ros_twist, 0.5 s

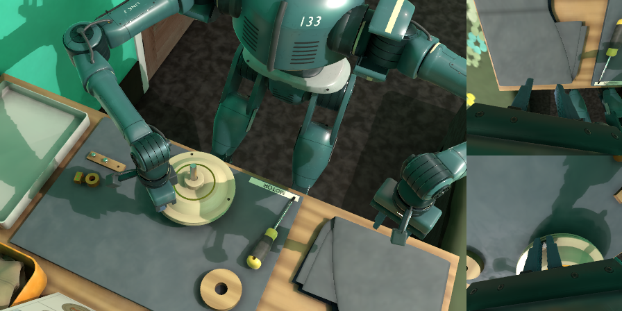R 495 -116 72, 0 0 -100, -61 -79 0, 10. L 401 363 191, 0 0 -100, -26 -97 0, 40. Base. Camera 938 229 1104, -51 -20 -83, -42 91 4

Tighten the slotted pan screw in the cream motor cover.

right_twist: {linear: {x: -0.002, y: -0.002, z: 0.000}, angular: {x: -0.01, y: 0.00, z: -0.60}}
right_gripper: {position: 0.014}
left_twist: {linear: {x: 0.000, y: 0.000, z: 0.000}, angular: {x: 0.00, y: 0.00, z: 0.00}}
left_gripper: {position: 0.040}
cmd_vel: {linear: {x: 0.000, y: 0.000}, angular: {z: 0.000}}
